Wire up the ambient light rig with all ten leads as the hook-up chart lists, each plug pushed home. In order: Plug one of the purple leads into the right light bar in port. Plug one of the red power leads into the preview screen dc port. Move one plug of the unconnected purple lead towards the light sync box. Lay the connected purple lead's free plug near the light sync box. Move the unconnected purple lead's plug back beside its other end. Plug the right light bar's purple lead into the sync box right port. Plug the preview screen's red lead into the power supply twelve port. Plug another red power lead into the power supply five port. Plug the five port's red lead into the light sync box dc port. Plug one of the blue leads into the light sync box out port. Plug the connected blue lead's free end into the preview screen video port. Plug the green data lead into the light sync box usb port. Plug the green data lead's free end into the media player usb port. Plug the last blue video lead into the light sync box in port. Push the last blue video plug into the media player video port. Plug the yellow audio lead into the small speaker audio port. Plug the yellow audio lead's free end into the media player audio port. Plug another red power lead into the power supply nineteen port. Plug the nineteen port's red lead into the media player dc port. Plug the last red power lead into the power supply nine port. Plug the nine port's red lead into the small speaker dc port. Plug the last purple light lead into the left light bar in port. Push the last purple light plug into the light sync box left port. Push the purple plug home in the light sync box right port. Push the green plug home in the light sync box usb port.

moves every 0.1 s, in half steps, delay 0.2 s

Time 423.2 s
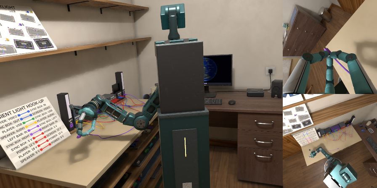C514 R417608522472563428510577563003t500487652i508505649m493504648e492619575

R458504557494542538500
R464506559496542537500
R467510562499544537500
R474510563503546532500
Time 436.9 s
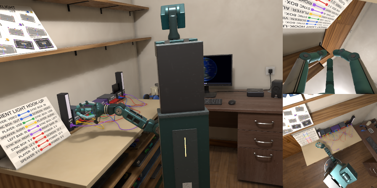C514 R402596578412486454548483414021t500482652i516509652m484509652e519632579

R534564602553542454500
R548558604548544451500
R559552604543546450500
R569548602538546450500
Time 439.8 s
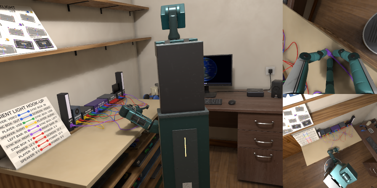C514 R487643637524580555468560427019t500482652i515509652m485509652e526634579

hold
Ri492496500m508496500
Ri485491491m515491491
hold
Ri490495492m510495492
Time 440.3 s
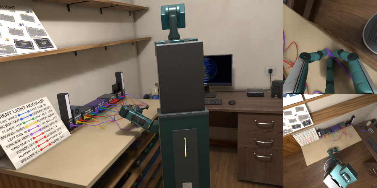C514 R487643637524580555468560427013t500482652i511507651m489507651e526634579

Ri492495495m508496495
hold
hold
hold
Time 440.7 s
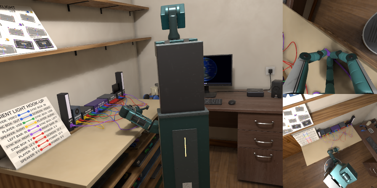C514 R487644637524580555468560427008t500482652i508505649m492505648e527634579

hold
Ri492496496m507496496
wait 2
R500490500
R497478500
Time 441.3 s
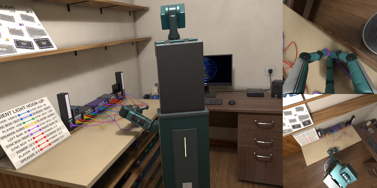C514 R487644637524580555468560427008t500482652i508505649m492505649e527634579

R489456512
R484442520
R488460516
R496486507
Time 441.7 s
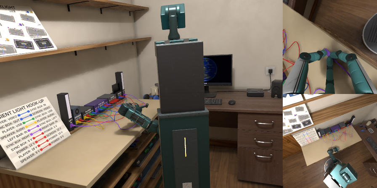C514 R486639638524580555468560427008t500482652i508505649m492505649e523634580

hold
hold
Rt500506500i490494495m510494495
Ri485491489m515492489
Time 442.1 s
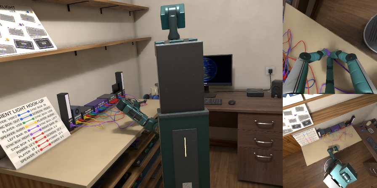C514 R485633640524580555468560427008t500482652i508505649m492505649e519632581

hold
hold
Ri486492490m513493491
hold
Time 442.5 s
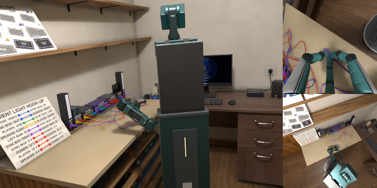C514 R485634640524580555468560427003t500487652i507504649m493504648e519632581

hold
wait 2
R478482521520488499500
R455464540540476501500
R451462542548470501500
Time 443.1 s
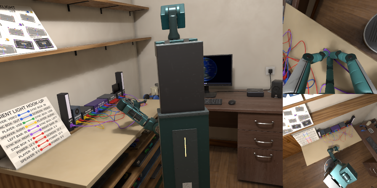C514 R484633641524579556468561427003t500488652i507504649m493504648e520632581

R455468537551470498500
R456472536549468494500
R458476537548464492500
R458478540544460491500
